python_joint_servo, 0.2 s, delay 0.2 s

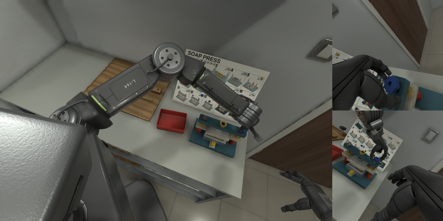R joints 62 54 -47 98 94 -69 -4, 542 -189 250, -10 26 -96, 72 68 12, 81, tips 13 -10 103, 18 89 104, 3 90 105, -11 90 102, -24 88 86. L joints 105 13 -121 78 74 -54 77, 641 36 175, -2 0 -100, -100 -4 2, 44, tips 13 -11 104, 20 -68 105, 5 -68 105, -8 -33 54, -18 -32 49. Torso joints 787. Base. Camera 187 -57 753, 29 47 -83, 88 -47 4
right.servo_j([1.077, 0.941, -0.825, 1.713, 1.649, -1.197, -0.072])
right.gripper.move(0.081)
right.move_thumb(0.013, -0.010, 0.103)
right.move_index(0.018, 0.089, 0.104)
right.move_middle(0.003, 0.090, 0.105)
right.move_ring(-0.011, 0.090, 0.102)
right.move_little(-0.024, 0.088, 0.086)
left.servo_j([1.841, 0.236, -2.110, 1.359, 1.283, -0.935, 1.352])
left.gripper.move(0.044)
left.move_thumb(0.013, -0.011, 0.104)
left.move_index(0.020, -0.068, 0.105)
left.move_middle(0.005, -0.068, 0.105)
left.move_ring(-0.008, -0.033, 0.054)
left.move_little(-0.018, -0.032, 0.049)
torso.move(0.787)
base.move(0.000, 0.000, 0.000)

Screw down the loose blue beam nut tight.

right.servo_j([1.077, 0.942, -0.824, 1.715, 1.648, -1.196, -0.071])
left.servo_j([1.792, -0.075, -2.173, 0.959, 1.503, -1.427, 1.956])
left.gripper.move(0.033)
left.move_thumb(0.013, -0.019, 0.104)
left.move_index(0.020, -0.061, 0.105)
left.move_middle(0.005, -0.061, 0.105)
left.move_ring(-0.008, -0.034, 0.054)
left.move_little(-0.018, -0.033, 0.049)
